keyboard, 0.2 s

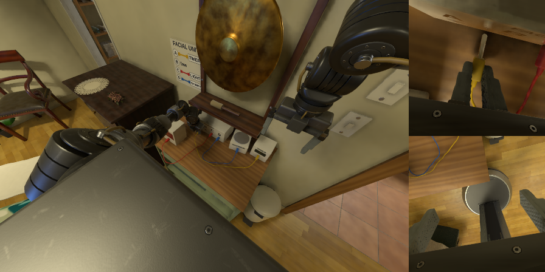R 242 331 251, 0 100 0, 79 0 -61, 110. L -43 753 637, 14 97 18, 80 0 -60, 14. Base. Camera 798, 0 78 62, 100 0 0

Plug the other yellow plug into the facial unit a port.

L> a7 w6 x14
